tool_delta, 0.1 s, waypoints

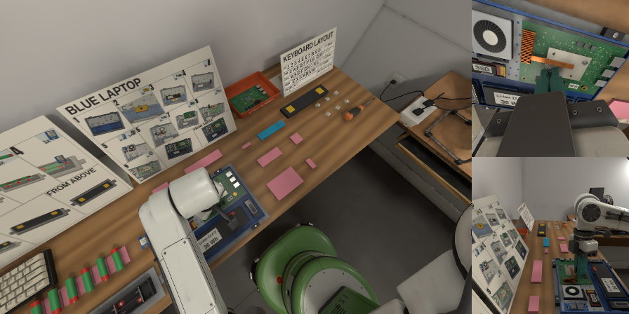R -74 528 54, 0 100 0, 50 0 87, 7. Base. Head -35 68. Camera 569, 0 93 38, 100 0 0

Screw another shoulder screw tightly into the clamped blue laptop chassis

R500499500500500501493 B500500500 E504499
